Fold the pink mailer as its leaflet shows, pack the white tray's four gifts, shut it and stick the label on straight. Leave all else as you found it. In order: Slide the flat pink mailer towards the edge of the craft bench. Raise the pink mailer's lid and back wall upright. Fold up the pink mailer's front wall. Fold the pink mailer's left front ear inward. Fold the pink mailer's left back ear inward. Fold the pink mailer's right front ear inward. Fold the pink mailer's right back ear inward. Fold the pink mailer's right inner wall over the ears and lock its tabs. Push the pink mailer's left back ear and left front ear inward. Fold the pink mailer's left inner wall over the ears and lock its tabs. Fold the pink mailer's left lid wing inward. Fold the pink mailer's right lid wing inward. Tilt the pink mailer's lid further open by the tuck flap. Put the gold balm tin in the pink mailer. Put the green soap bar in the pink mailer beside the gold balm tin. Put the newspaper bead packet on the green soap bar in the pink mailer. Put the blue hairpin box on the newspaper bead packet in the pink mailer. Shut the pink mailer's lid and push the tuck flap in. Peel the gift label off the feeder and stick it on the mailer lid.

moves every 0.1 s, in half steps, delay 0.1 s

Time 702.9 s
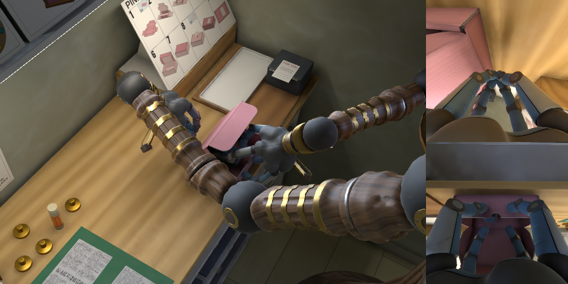C550 R531778469446578532417456466067t500457679i543500679m500544679r457500679e657734500 L490774490547584527417552483000t500507680i509498681m500489679r490498680e525719391

R491498504i500500499 L503528497
R491498504 L503528497
R491500502 L505524495
Ri501500500 L503512497
hold
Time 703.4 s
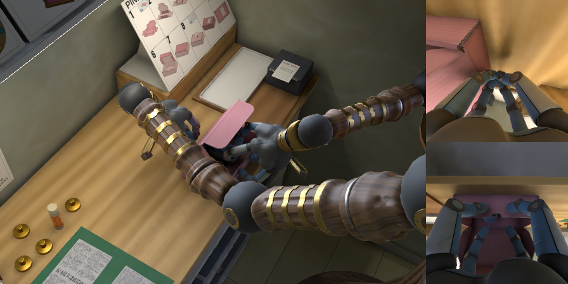C550 R529778471446578532417456466067t500457679i543500678m500544679r457500679e656734499 L490782490547584527417552482000t500507680i509498681m500489679r490498680e526720391

R500498498
L503498497
hold
hold
R498498498
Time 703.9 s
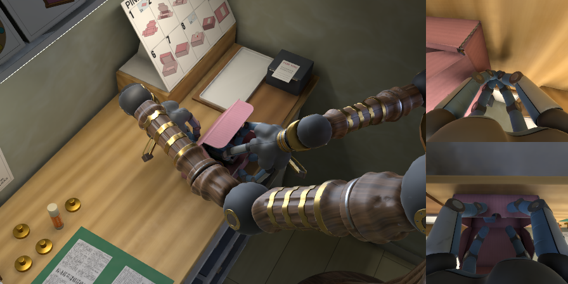C550 R528778471446578532417456466067t500457679i543500678m500544679r457500679e656734499 L490783490547584527416552482000t500507680i509498681m500489679r490498680e526720391

hold
hold
Ri500500501
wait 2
R519492488500502498500
R535482479499504496500
R534472483497504495500
